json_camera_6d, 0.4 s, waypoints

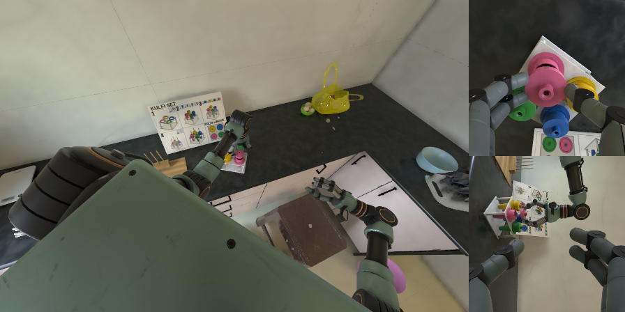R 312 120 620, -85 -44 29, 0 -55 -84, 52, tips 0 -35 146, 12 34 147, -12 34 147. L 27 -16 821, 0 54 84, -93 31 -20, 39, tips 0 28 145, 12 -28 146, -12 -28 146. Base. Head 32 57. Camera 837, 0 -54 -84
{"right": {"position": [0.312, 0.120, 0.620], "rotation": [-0.530, 0.712, -0.462, -0.002, -0.545, -0.838], "gripper": 0.052, "thumb": [0.000, -0.035, 0.146], "index": [0.012, 0.034, 0.147], "middle": [-0.012, 0.034, 0.147]}, "left": {"position": [0.027, -0.016, 0.821], "rotation": [0.370, 0.782, -0.502, -0.929, 0.314, -0.196], "gripper": 0.039, "thumb": [0.000, 0.028, 0.145], "index": [0.012, -0.028, 0.146], "middle": [-0.012, -0.028, 0.146]}, "base": [0.000, 0.000, 0.000], "head": [0.557, 0.995]}

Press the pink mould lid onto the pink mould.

{"right": {"position": [0.313, 0.120, 0.620], "rotation": [-0.530, 0.712, -0.462, -0.003, -0.545, -0.838], "gripper": 0.053, "thumb": [0.000, -0.036, 0.146], "index": [0.012, 0.035, 0.147], "middle": [-0.012, 0.035, 0.147]}, "left": {"position": [0.028, -0.011, 0.827], "rotation": [0.376, 0.772, -0.513, -0.927, 0.314, -0.206], "gripper": 0.025, "thumb": [0.000, 0.011, 0.140], "index": [0.012, -0.015, 0.143], "middle": [-0.012, -0.014, 0.142]}, "base": [0.000, 0.000, 0.000], "head": [0.556, 0.995]}
